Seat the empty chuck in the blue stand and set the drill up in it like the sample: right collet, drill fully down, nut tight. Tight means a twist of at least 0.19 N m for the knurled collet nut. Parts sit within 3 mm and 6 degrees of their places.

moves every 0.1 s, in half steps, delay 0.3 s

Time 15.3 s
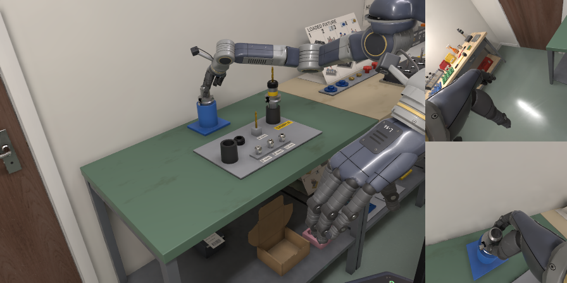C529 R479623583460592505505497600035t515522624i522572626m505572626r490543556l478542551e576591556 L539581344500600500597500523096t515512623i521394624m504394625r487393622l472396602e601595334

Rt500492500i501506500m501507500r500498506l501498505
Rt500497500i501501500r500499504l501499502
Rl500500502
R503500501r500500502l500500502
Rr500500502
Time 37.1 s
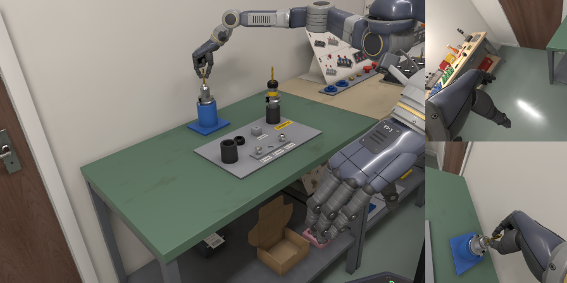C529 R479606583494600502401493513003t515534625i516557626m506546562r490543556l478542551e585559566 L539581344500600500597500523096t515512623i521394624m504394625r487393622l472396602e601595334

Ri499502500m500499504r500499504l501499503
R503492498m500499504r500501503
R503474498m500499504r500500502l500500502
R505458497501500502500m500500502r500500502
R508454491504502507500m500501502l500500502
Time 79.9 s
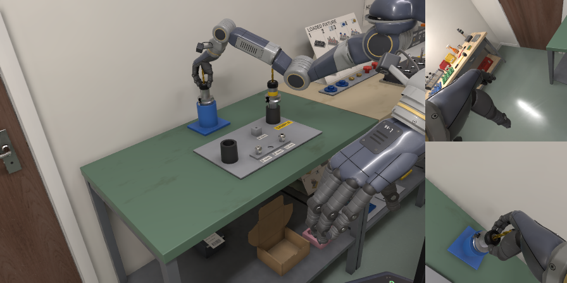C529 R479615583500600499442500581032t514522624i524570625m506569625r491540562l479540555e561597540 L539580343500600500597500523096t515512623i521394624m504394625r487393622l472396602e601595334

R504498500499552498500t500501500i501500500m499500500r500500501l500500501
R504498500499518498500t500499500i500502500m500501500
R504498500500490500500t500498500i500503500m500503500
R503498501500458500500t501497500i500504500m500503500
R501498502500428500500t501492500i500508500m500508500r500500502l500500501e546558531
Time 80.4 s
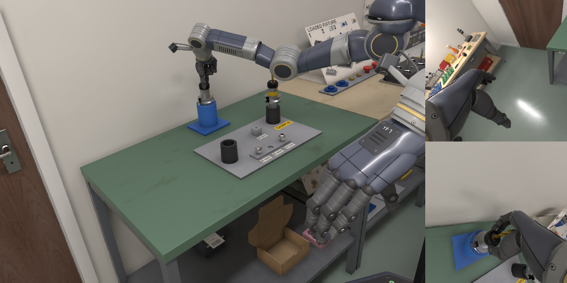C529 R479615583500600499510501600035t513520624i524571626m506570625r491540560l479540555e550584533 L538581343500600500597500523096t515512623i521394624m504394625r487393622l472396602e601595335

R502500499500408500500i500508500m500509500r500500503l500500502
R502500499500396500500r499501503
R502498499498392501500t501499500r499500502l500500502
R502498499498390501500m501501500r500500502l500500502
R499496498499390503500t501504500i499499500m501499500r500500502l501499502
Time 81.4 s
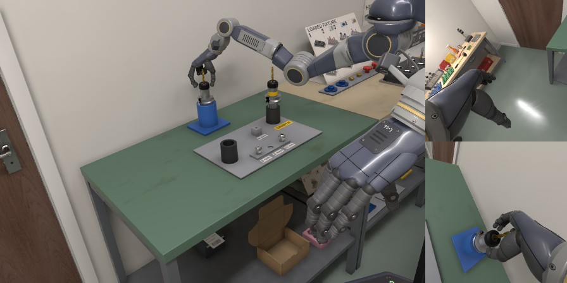C529 R479615584501600500400501505043t516520624i523577625m506577625r490540565l479539559e564591547 L539580343500600500597500523096t515512623i521394624m504394625r487393622l472396602e601595334

Rt502530491i499490497m499491496l501500497
Rt502529491r500500497
R498496497500500500500t502531489i499487496m500489496r500500497l501501497
R498496497t503534487i498485496m500488495r500500497
R498496497500504500500r500500497l500500498
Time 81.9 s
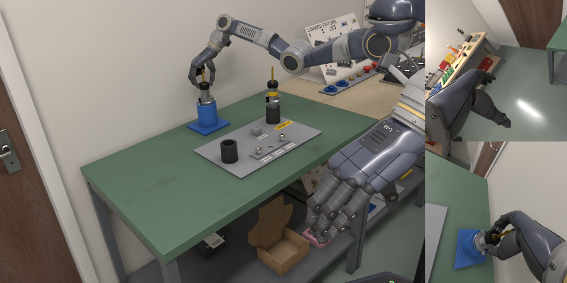C529 R479615584500600500402500481034t516523624i523572625m506571624r490540563l479539557e563586548 L539580344500600500597500523096t515512623i521394624m504394625r487393622l472396602e601595334

R498496497500514500500t503531488m500489496r500500497l500500498
R498498497500534500500t503530490i499487497m500490497l500500498
R499498498500570500500t503528491i499488497m500491497r500501498l500501498e510558478
R500498500501598502500t503526491l500501498
R500498500501610502500t502525493i498490498m500492498
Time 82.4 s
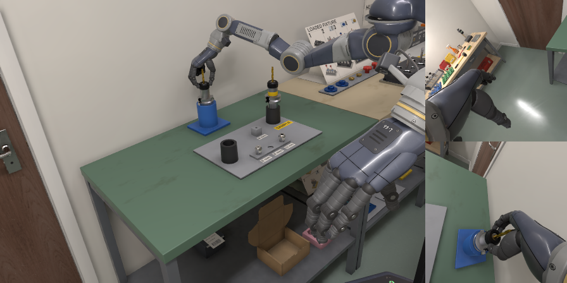C529 R479615583501600500401501489033t515524624i523572625m506571624r490540559l479540554e564590548 L539580344500600500597500523096t515512623i521394624m504394625r487393622l472396602e601595334

R499498498500612500500t502523493m500493498r499501499l500501499
R500498500500612500500
R501498502503612501500i499491498r500501499
R501498502503608501500t504525493i499490498r500502499
R501498502502598499500t503519495i499492498m500494498r500501499
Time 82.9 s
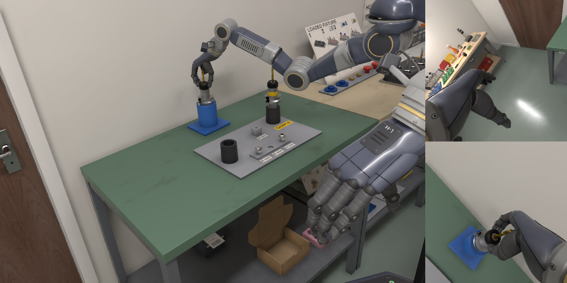C529 R479615583501600499431502573033t515523624i523572625m506571624r490541557l478541551e561598540 L539581343500600500597500523096t515512623i521394624m504394625r487393622l472396602e601595334

R504498502502572499500t501507499i500497500m500498500r499500500
R504496502503542501500t500499500i500501500m500501500r500499501
R504496502503510501500t500498500i500502500m500502500
R504498502500480500500t501498500i500504500m500503500
R503498501500446500500t501497500i500505500m500504500
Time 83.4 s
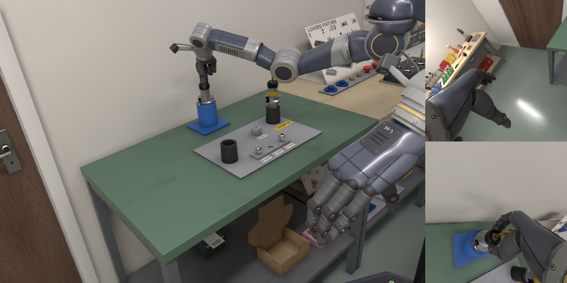C529 R479615583500600499507501600035t514522624i523572625m506572624r490542556l478542551e549584532 L538581343500600500597500523096t515512623i521394624m504394625r487393622l472396602e601595334

R503498501500418500500t501492500i500507501m500507501r500498503l500498504
R503500501500402500500i500504501r500499506l500499503e553556532
R500500500498394501500i500503500m500504501l501499506
R502498499498392501500t500499500r500500503l501499504
R502498499498390501500t500504500i500498500m500498500r500500504l501499505
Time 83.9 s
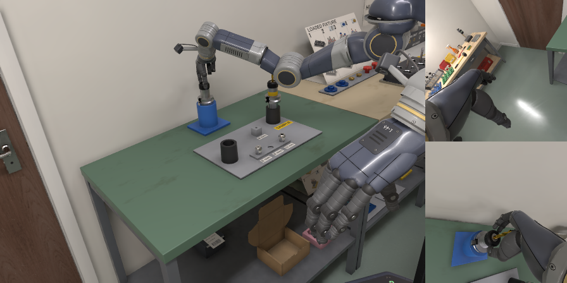C529 R479615583501600500463500593050t515514624i523580625m506578625r490540559l478540553e559597538 L539580343500600500597500523096t515512623i521394624m504394625r487393622l472396602e601595335

R501498497498392501500t500507500l500499502
R499498498499394503500t500501500i500499500m500499500
R501496497499416503500t500507500i500492500m500492500
R502496496498448501500t500504500i500490500m500495500
R502498496498480501500i500495500m500495500
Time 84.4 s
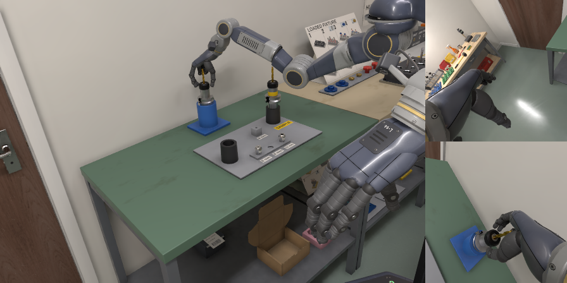C529 R479615583501600500401501517048t515516624i523579625m506579625r490540566l479539559e563593546 L539580343500600500597500523096t515512623i521394624m504394625r487393622l472396602e601595335

R502498496498508501500i500499500
R502498499500544500500t501518496i499492498m500492497r500500498l500501499
R503500501502580499500t503532491i499484496m499485495r500500497l501500497
R503498498500600500500t503529491i499485496m499487495r500500497l501501497
R502498499500608500500t504532489i498484495m499487495r500500497
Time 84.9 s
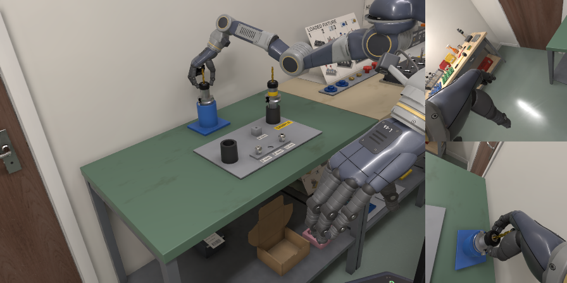C529 R479615583500600500400500492038t515519624i523572626m506572625r490540566l479539559e563591546 L539580343500600500597500523096t515512623i521394624m504394625r487393622l472396602e601595335

R502498499500610500500t504533489i497483495m500485495r500500497l501500498
R503498501502612499500r500500497l500500498e465484472
R503498501502610499500t504530490i498485496m500487495r500500497l500500498
R504498500502606499500t505527492i498487497m500489496r500501497l500500498
R504498500502590499500t503516496i499492498m500493498r500500499
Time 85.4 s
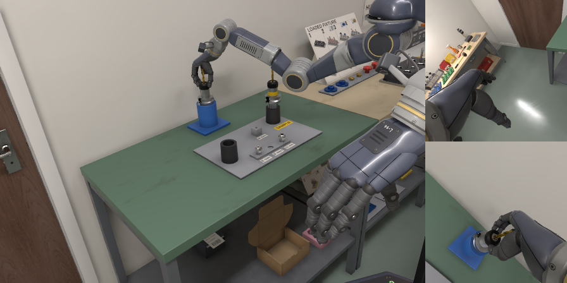C529 R479615583500600499436501577033t514522624i524570625m506570624r490540561l479540555e560598539 L539580343500600500597500523096t515512623i521394624m504394625r487393622l472396602e601595335

R504498500502562499500t500503500i500498500m500499500r500500501l500500501
R504498500502530499500t500499500i500501500m500501500
R504498500499498498500t500498500i500502500m500502500
R503498501499468498500t501497500i500504500m500503500r500500501
R503498501500436500500t500494500i500506500m500506500r500500501l500500501
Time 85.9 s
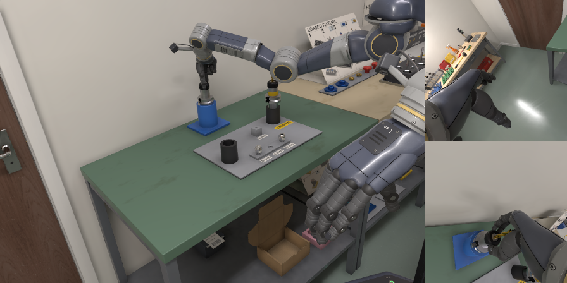C529 R479615583500600500509500600036t513520624i524571625m506571625r491540559l479540554e549585532 L538581343500600500597500523096t515512623i521394624m504394625r487393622l472396602e601595334

R503498501500414500500t501491500i500508500m500508500r500500503l500500502e555564531
R503498501498400501500t501495500r500500504
R502498499498394501500r500500504l500500502
R502498499499390503500t500501500l500500502
R500498500499390503500t500505500i500496500m500496500r499500502l501499503
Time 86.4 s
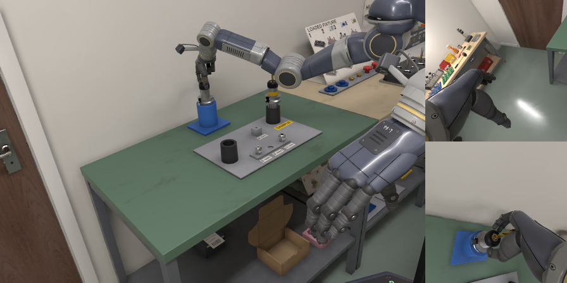C529 R479615583501600500458501591052t514512624i524579625m506579625r491540562l478540556e560597539 L539580343500600500597500523096t515512623i521394624m504394625r487393622l472396602e601595334

R500500500498392501500t501511500r499500501l501500502
R501498497498398501500t500504500i500497500m500498500r500500501l500500501
R501496497499426503500t500504500i500495500m500496500
R501496497499458503500t500503500i500495500
R502496496498490501500i500495500m500496500
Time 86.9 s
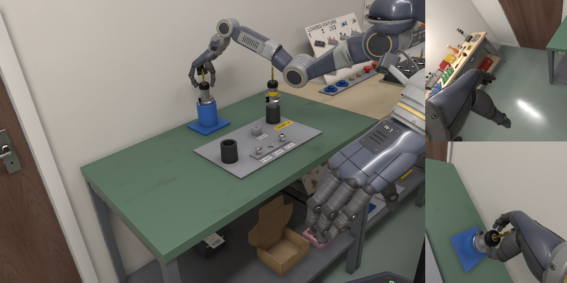C529 R479615583501600500401501511044t515518624i524577625m506577625r490540566l479539559e563592546 L539580343500600500597500523096t515512623i521394624m504394625r487393622l472396602e601595335

R503496498500518500500t500498500i500495500m500496500
R503498501500556500500t500498500m500496501
R504500500500588500500t500503500i500498500m501500500
R503500498500602500500t501520496i499492498m500494498r500500498l501500499
R503498498502608499500t503535490i498484496m499487495r500500497l501500497
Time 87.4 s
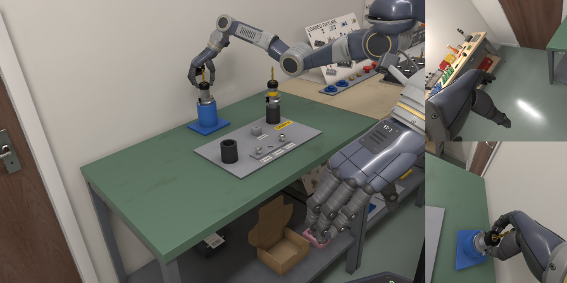C529 R479615583500600500400500496038t515518624i524571626m506572625r490540566l478539559e563593546 L539580344500600500597500523096t515512623i521394624m504394625r487393622l472396602e601595335

R504496500502610499500t505538486i497481494m499483493r500500497e474498476
R503496501500610500500t504533488i497482494m500485494r500500497l501500497
R504496502500608500500t504531490i497482495m500484495r500500497
R505496501502604499500t504528492i498484496m500486496l500500498
R504496500502582499500t502514497i499493498m500494498r500500499l500500499
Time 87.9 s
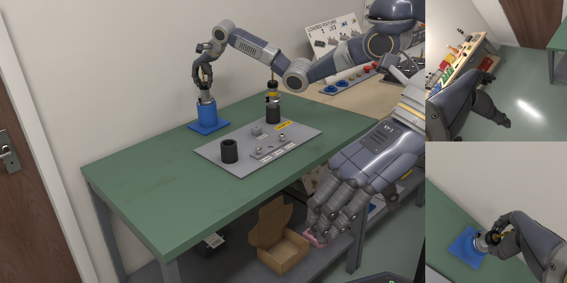C529 R479615583500600499441501581033t514522624i524570625m506571625r490540563l479539556e560598538 L539581343500600500597500523096t515512623i521394624m504394625r487393622l472396602e601595334

R504496500502552499500t500501500i500501500m500501500r500500502l500500501
R504496500500518500500t500499500i500502500m500502500r500500502
R504496500500490500500t500498500i500503500m500503500
R504498500500458500500t500498500i500504500m500504500
R503500501500426500500t500493500i500509500m500509500r500500501l500500501
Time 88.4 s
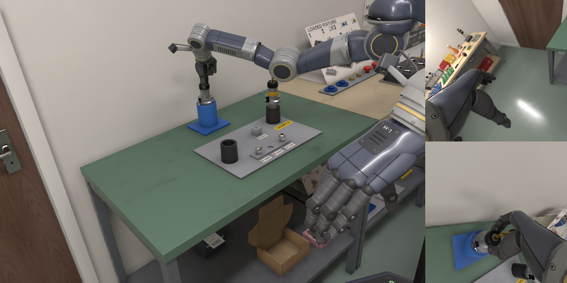C529 R479615583500600500510500600036t514520625i524571625m507571625r491540562l479539555e549584532 L538581343500600500597500523096t515512623i521394624m504394625r487393622l472396602e601595334

R503500501497408499500t501492499i499508500m500507500r500500502l500500502e553558532
R502498499498398501500t501495500
R502498499498392501500t501499500r500500502l500500502
R499500498498390501500t500501500l500500502
R499498498499390503500t500503500i500499500m500499500
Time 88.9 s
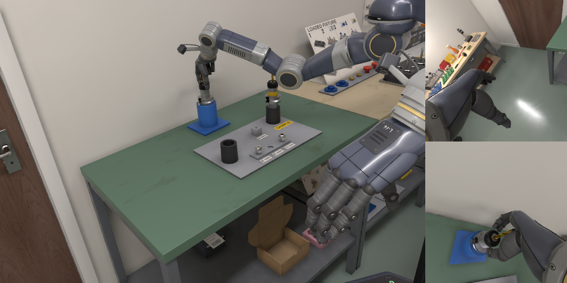C529 R479615584501600500453501588053t515512624i524580625m507580625r491540564l479539557e560598539 L539580343500600500597500523096t515512623i521394624m504394625r487393622l472396602e601595334

R501498497499392503500t501515499i500493500m500494499r499501499l501500500
R501496497499404503500t500506500i500494500m500494500r499501501l500500501
R501496497498434501500i500493500m500493500
R501496497498464501500t500508499m500497500r500500499l500500499
R502498496498486501500t502526494i499488498m499489497r500500497l501500497
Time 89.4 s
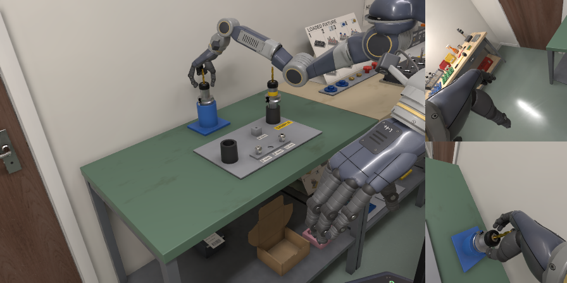C529 R479615583501600501400501505043t516519624i524577625m507577625r490540565l479539559e563591546 L539581343500600500597500523096t515512623i521394624m504394625r487393622l472396602e601595335

Rt503539486i498483495m499484494
Rt503538485i498482494m499485494r500500497l501500497
Rt503538485i498480494m500482494r500500497
R499496498500504500500t503536487i498481495m500484495l500500498
R499498498500514500500t503534487i498482495r500500497l500500498
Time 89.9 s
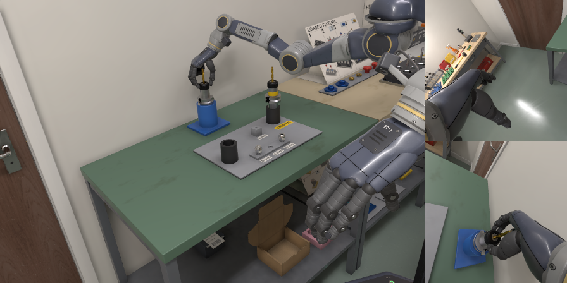C529 R479615583500600500402500481033t516523624i523572625m506571624r490540563l479539557e562586548 L539580344500600500597500523096t515512623i521394624m504394625r487393622l472396602e601595335

R499498498500534500500t502530490i498485497m500487496l500501498
R502498499500566500500t502526492i498488497m500490497r500501497l500501498
R502498499500592500500t502521494i498490498m500492498l500501498
R502498499501604502500t502518496i498492498m500493498r500501498l500501498
R500498500501596502500t501511498i499495499m500496499l500500499e492520479
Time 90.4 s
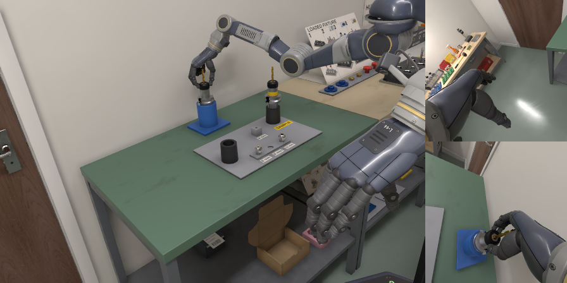C529 R479615583501600500400501500033t515523624i524571625m506571625r490540559l479540554e564594546 L539580343500600500597500523096t515512623i521394624m504394625r487393622l472396602e601595334

R501498502500568500500t501503500i500499500m500499500r500500501l500500501
R503498501500534500500t503500500i500501500m500501500
R501498497502502499500t504499500i500503500m500503500
R499498498502474499500t503498500i500504500m500505500
R500498500500438500500t502494500i500506500m500506500r500499501l500499501
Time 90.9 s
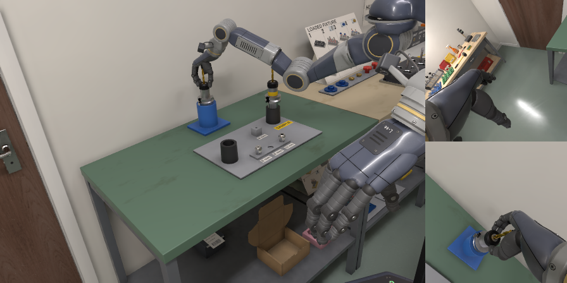C529 R479615584500600499427501569035t511521624i524571625m506570625r490541558l478541552e563599541 L539581343500600500597500523096t515512623i521394624m504394625r487393622l472396602e601595335

R502500499498410501500i500504500r500500502l500500502
R503498501498398501500t501497500i500501500m500501500r500500504l500500502
R503496501499406503500t500507500i500495500m500496500r500500507l501499506
R503496498499436503500t500506500
R502496496499464503500t500506500i500495500m500496501
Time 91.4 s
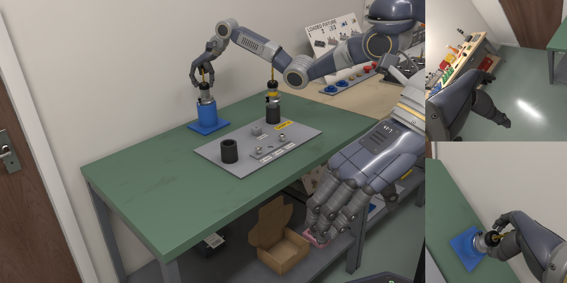C529 R479615583501600500403501524048t515515624i524578625m506577625r490540560l478541554e564594546 L539580343500600500597500523096t515512623i521394624m504394625r487393622l472396602e601595334

Rt499500500i500495500m500496501
R501496497500496500500t500501500i500498500m500498500
R502498499t501518496i499493498m500494497r500500498l500500498
Rt502528493i498489497m500490496r500500497
R503498498501504502500t501524494i498491498m500492497r500500497l501500497
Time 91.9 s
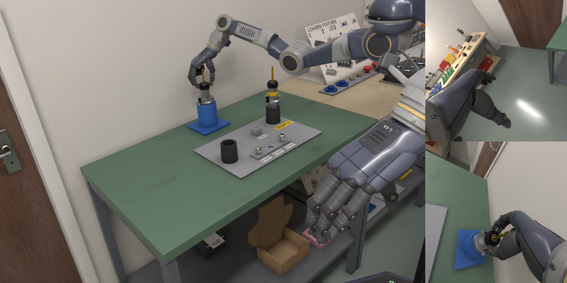C529 R478615583500600500402500481038t515519625i524571625m506572626r490540566l479539560e562586548 L539581343500600500597500523096t515512623i521394624m504394625r487393622l472396602e601595334

R502498499501514502500t502527492i498489497m499490497r500500497
R503498501500530500500t503531489i498486496m499487495r500500497l501501498
R501498502500554500500t504535487i498484495m499485494r500500497l500500498
R502498503500572500500t506538485i498482494m500483493r500500497l500500498
R502498503502578499500t508538486i497483495r500500497l500500498
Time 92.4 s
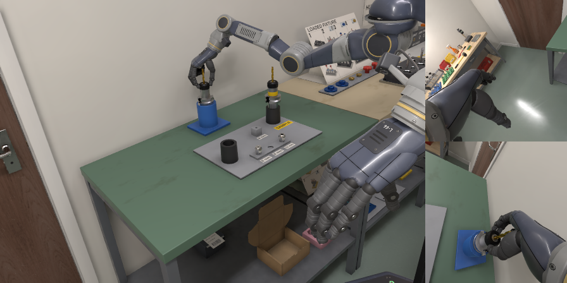C529 R479615583500600500401500488034t514522624i524570625m506571625r490540562l479539556e563590547 L539580343500600500597500523096t515512623i521394624m504394625r487393622l472396602e601595334

R502498503502580499500t511536486m500484494l500501498
R503496505500582500500t513534488i496485496r500501498l500501498
R504496502500578500500t515530490i497487496m499487495l500501498e484498484
R503496501502570499500t517527492i497488497m499489497
R502496499502560499500t518524493i497489497m499490497r499501499l500501499
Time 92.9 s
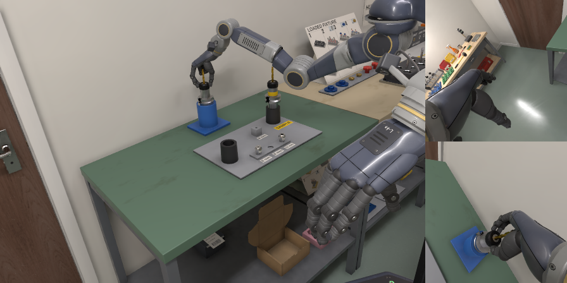C529 R479615583500600499414501552031t507524623i525569625m507570624r490540558l479540553e564600542 L539581343500600500597500523096t515512623i521394624m504394625r487393622l472396602e601595334

R500496496501552502500t518522494i497488497m499496499
R496496493501544502500t516519495m499500500r499501499
R493496492502538499500t517517495m500501500r500502499
R491496492502530499500t516514496i499491498
R488496491501518502500t516513497
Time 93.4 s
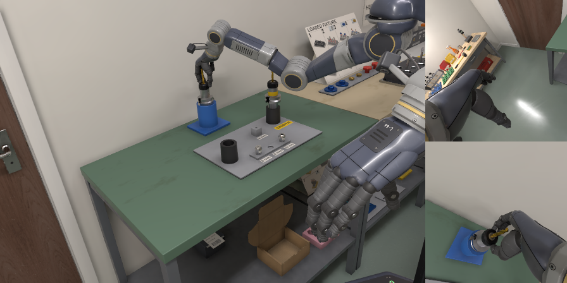C529 R481615585500600499456501590025t509526623i524570625m506563622r490542556l478542551e559597539 L539580344500600500597500522096t515512623i521394624m504394625r487393622l472396602e601595335

hold
Ri499492498
hold
R499500498500500500500
hold
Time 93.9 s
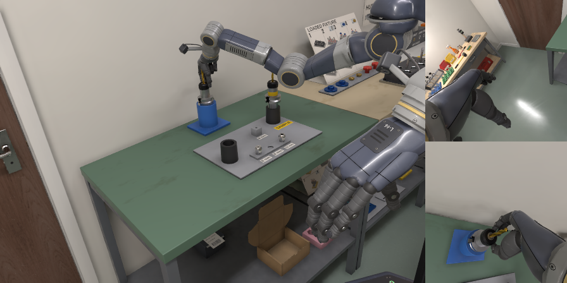C529 R481615585501600500473501596023t508528623i523568625m506564623r490543556l478542551e557595537 L539580344500600500597500522096t515512623i521394624m504394625r487393622l472396602e601595335

hold
hold
Rt511509498i499494498
Rt504503500i500498500
Rt500499500i500501500m500501500
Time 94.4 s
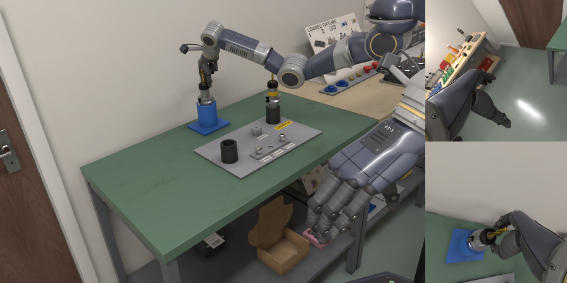C529 R482615585502600500472501596023t511528623i523568624m506564623r490543556l478542551e557595537 L539580343500600500597500523096t515512623i521394624m504394625r487393622l472396602e601595335

Rt501498500i500502500m500502500
Rt502497500i500503500m500504500
Rt504496500i500504500m500505500
Rt507486501i500513500m500513501r500498504l500498504
Rt509485501i501511500m500512502r500499503l500499503
Ri501506500m500509502r500498506l501498505
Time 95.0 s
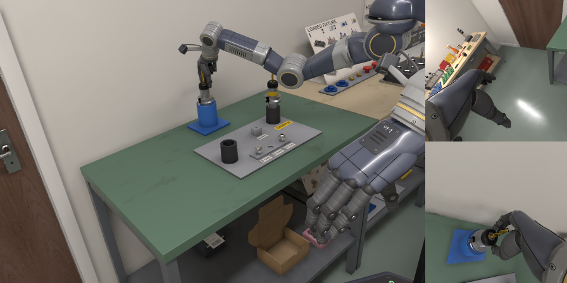C529 R481615584502600500472501596030t506524623i523571625m506568623r490543556l478542551e557595537 L538581343500600500597500523096t515512623i521394624m504394625r487393622l472396602e601595335

Rt502497501r500499504l500500503
Rt500501501i500500501m500502501r500500504l500500503
Rt499502500r500500502l500500502
Rr500500502
Rt500501500r500500502l501500501
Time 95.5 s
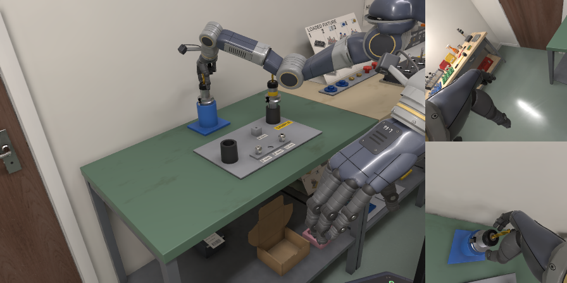C529 R480615584501600500472501596057t515509624i524582625m506581625r490541562l478540556e557595537 L539580343500600500597500523096t515512623i521394624m504394625r487393622l472396602e601595334

Rr500500502l501500501
Rr500499501
Rl500499501
hold
hold
R504498500
R505500501499500503500
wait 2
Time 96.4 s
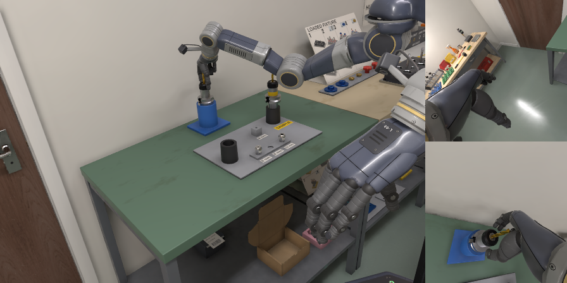C529 R481615584501600500473501596056t515511624i523582626m506582625r490540566l479539560e557595537 L539580343500600500597500523096t515512623i521394624m504394625r487393622l472396602e601595335

hold
R494476494500494500500
R490454490500488500500
R493438492501484502500
R500430496500482500500
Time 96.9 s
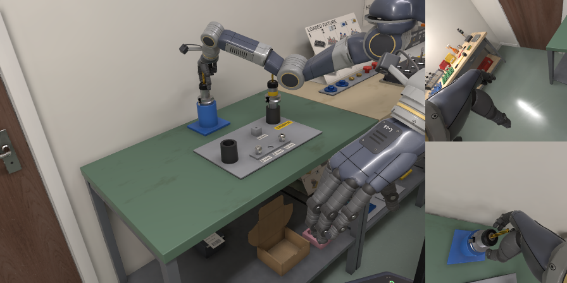C529 R481615585500600499472501596056t515511624i523582626m506582625r490540566l479539560e557594537 L539580343500600500597500523096t515512623i521394624m504394625r487393622l472396602e601595335

R504436500500488500500
R504450500500498500500
R503468498501512502500
R506480494505518504500
R522476485509504508500
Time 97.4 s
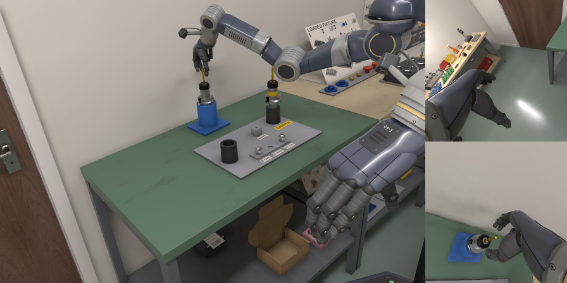C529 R479599583500600500460500592056t515511624i523582626m506582625r490540566l479539560e555586539 L539580343500600500597500523096t515512623i521394624m504394625r487393622l472396602e601595335

R536464475514484513500
R546460471518474515500
R549462469518470515500
R550466467517470513500
R549470465517472513500e542546508
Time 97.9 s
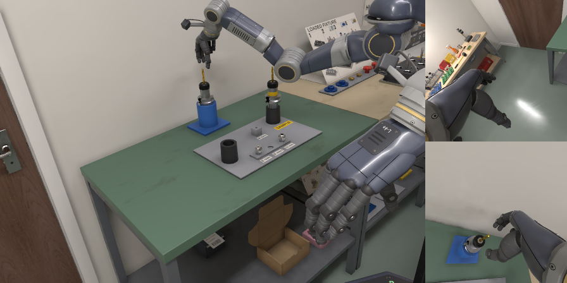C529 R484591580492599508460489591056t515511624i523582626m506582625r490540566l479539560e559595540 L538581343501600500597499523096t515512623i521394624m504394625r487393622l472396602e601595334

R552474466518472515500e545544506
R552478466517472513500e544544500
R546488471513476511500e537540497
R535496477510482510500
R520498486506490506500
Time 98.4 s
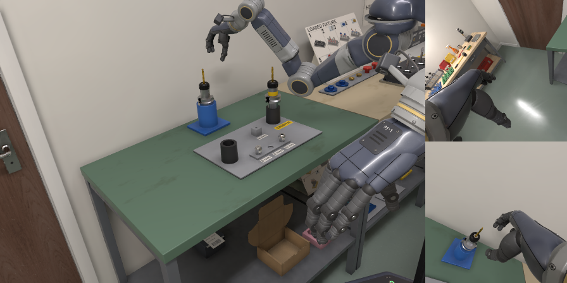C529 R497582571474594520441468574056t515511624i523582626m506582625r490540566l479539560e571608541 L538580343500600500597499523096t515512623i521394624m504394625r487393622l472396602e601595335

hold
hold
hold
hold
hold
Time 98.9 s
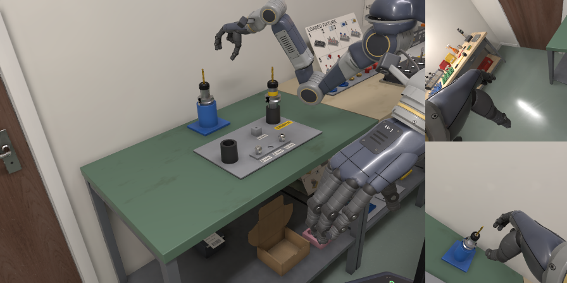C529 R502581568466591523435459564056t515511624i523582626m506582626r490540566l479539560e575613541 L539580343500600500597500523096t515512623i521394624m504394625r487393622l472396602e601595335

hold
R503500501
hold
hold
hold
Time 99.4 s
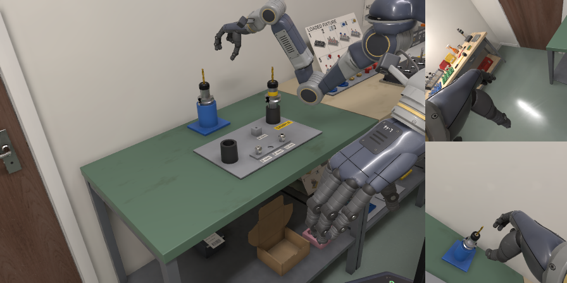C529 R502581568466591523435459565056t515511624i523582626m506582625r490540566l479539560e575613541 L539580343500600500597500523096t515512623i521394624m504394625r487393622l472396602e601595334

hold
hold
hold
